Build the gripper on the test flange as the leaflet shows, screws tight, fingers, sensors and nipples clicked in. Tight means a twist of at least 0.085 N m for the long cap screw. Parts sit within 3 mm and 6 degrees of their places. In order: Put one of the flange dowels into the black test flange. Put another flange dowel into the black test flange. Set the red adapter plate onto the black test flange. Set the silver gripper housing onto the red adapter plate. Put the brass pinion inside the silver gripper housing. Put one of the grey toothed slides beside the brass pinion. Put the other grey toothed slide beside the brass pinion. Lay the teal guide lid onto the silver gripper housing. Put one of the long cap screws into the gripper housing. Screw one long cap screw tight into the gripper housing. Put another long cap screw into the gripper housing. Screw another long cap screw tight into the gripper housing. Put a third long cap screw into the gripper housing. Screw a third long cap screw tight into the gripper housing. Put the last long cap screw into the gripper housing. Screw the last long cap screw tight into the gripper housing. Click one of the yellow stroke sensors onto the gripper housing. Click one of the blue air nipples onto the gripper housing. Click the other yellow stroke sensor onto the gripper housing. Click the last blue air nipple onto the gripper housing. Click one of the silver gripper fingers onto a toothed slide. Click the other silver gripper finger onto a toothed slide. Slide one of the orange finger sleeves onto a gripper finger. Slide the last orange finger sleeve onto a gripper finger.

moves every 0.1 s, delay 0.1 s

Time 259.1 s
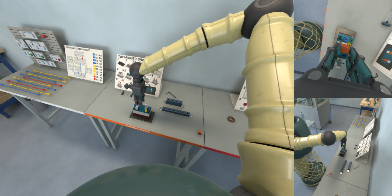C545 R485638382501600500532500595030e584518353 E494545

R500482499
R505480497
R514483494
R526489489500502500505
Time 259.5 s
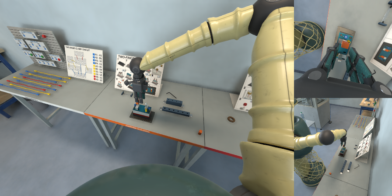C545 R487631381501600500532500595030e586515351 E494545

R538497484500503500500
R546502482500503500503
R550506480499503500500
R550507479499503500500
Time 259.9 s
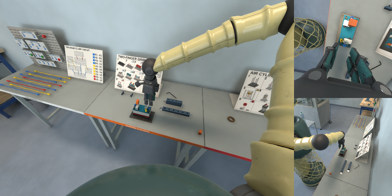C545 R507630373500600500536500593033e606513341 E494545

R550509479500504500500
R550510480500504499503
R549511480500503499500
R549512480500503499500
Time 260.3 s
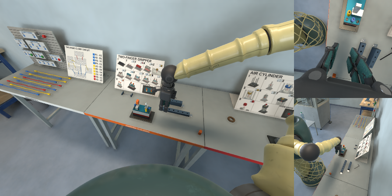C545 R529635363499600500541500591036e627517328 E494545

R549513480499503499500
R549515480499504499503
R549516481500504499500
R549517481500503499500
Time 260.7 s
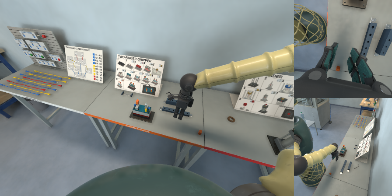C545 R551641354499600500546500589039e647525311 E494545

R549517481500503499500e544534455
R547518481500503499503
R544518482500503499500
R539517484500503499500
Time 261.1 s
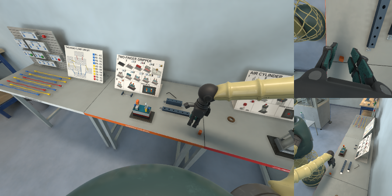C545 R571649345499600500550500587042e666542289 E494545

R532514487
R526512490500502498500
R524511491499502498500
R521510492499502499504e514559464
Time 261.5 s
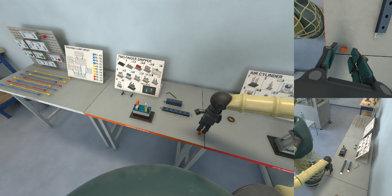C545 R582654340499600500552500585042e674557275 E494545

R518509493
R513507494500501499500
R505503498500501498497
hold
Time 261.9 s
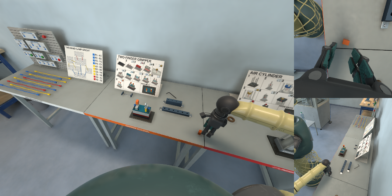C545 R587658338498600500553501585046e677582260 E494545

R499499501500500499500
hold
hold
hold
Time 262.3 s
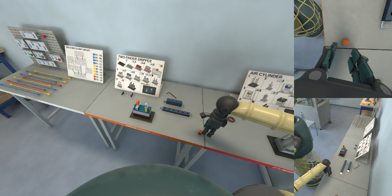C545 R588658338500600500554500584043e678582260 E494545

hold
hold
hold
hold
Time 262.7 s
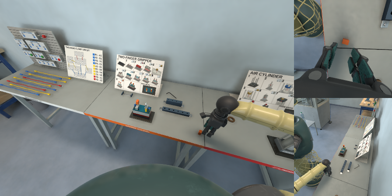C545 R588658338500600500554500584043e678582260 E494545

R498504501500499500503
R496508502500499499493
R494514503500499499500
R493518504500499499500
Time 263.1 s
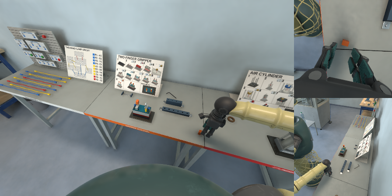C545 R587660338501600500553500585039e677576263 E494545

R495518503
R497516501
R499510500
R500505500
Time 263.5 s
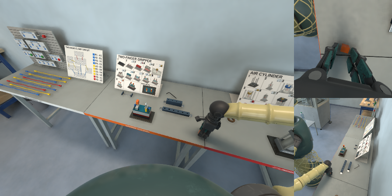C545 R586669339501600500552500585036e674561276 E494545

hold
hold
R499500499500499500474
hold
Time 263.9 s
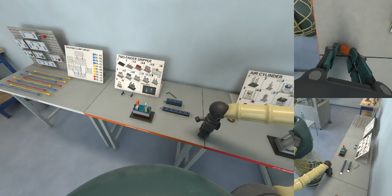C545 R586669339501600500552500585036e674561276 E494545

hold
hold
hold
hold
R500496500
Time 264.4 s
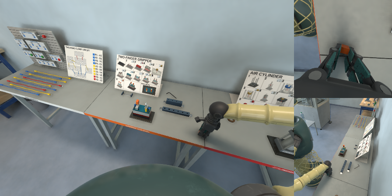C545 R586669339501600500552500586021e674561276 E494545

R499491500
R495484502
R490478504e497490506
R479475508500499500500
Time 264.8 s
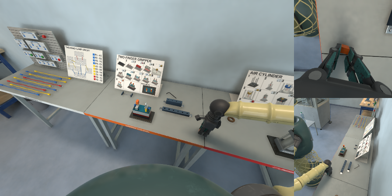C545 R584663340501600500552499586021e674560276 E494545

R469475513500497500500
R461475516500496500500
R455475518500496501500
R453475518500497501500
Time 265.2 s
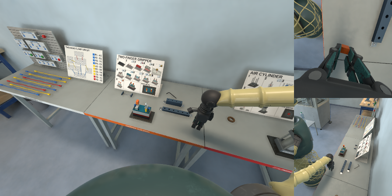C545 R568652347502600500547499588021e661539297 E494545

R453476519500497501500
R452478520500496501500
R452480520500496501500e460477538
R452481520500496501500
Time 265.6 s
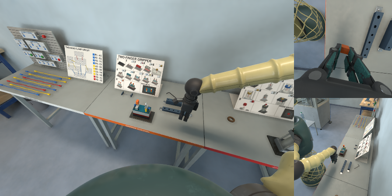C545 R548642356502600500542499591021e643524316 E494545

R451482520500496501500
R451484520500496501500
R450486520500496501500
R450487521500497501500
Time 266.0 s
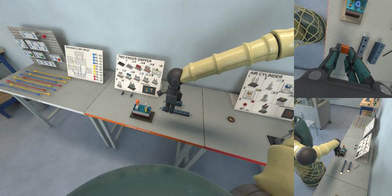C545 R527635365502600500537499593021e623516331 E494545

R450489521500497501500
R452491520500496501500
R455493519500496501500
R466495515
